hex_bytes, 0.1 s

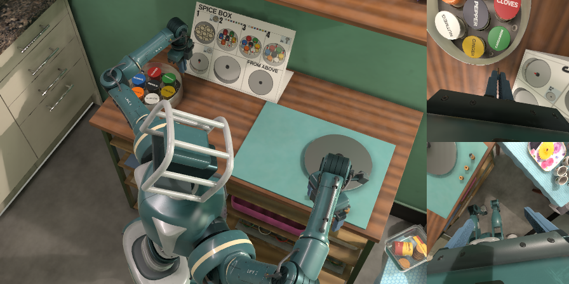R 248 1215 634, 0 100 0, 43 0 -90, 110. L -180 1417 1370, 0 100 0, 50 0 87, 6. Base. Camera 2348, -3 81 58, 100 4 0

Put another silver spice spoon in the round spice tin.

80080080080080080000090F83E7FE800800800FFF800800800
